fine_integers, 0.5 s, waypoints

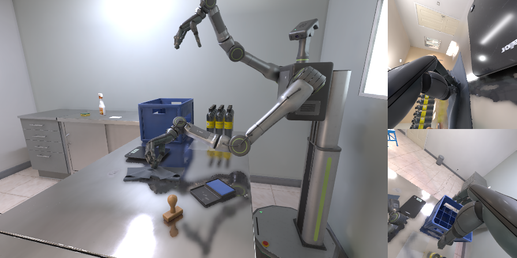R 696 140 612, 0 0 -100, 100 0 0, 114, tips 18 -13 147, 25 124 148, 5 125 149, -15 125 145, -33 123 122. L 777 497 30, -14 63 -77, -88 -43 -20, 0, tips 17 -47 148, 25 -62 150, 4 -59 149, -15 -57 144, -33 -60 130. Camera 386 1270 426, 23 -94 -25, -97 -24 -1
69617,13974,61231,-22214,-22211,46,11420,1774,-1266,14698,2509,12407,14843,469,12464,14913,-1493,12508,14473,-3344,12295,12239,77722,49679,2969,-22135,12766,6222,0,1676,-4721,14802,2496,-6163,15004,435,-5908,14923,-1456,-5749,14428,-3317,-5969,12996

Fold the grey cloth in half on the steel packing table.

69618,13974,61247,-22213,-22212,22,11420,1774,-1264,14699,2510,12406,14843,469,12464,14914,-1494,12507,14473,-3344,12294,12240,77799,49586,2840,-22126,12756,6193,480,1833,-3786,14643,2507,-7537,14911,439,-7537,14920,-1465,-7607,14534,-3379,-8032,13057
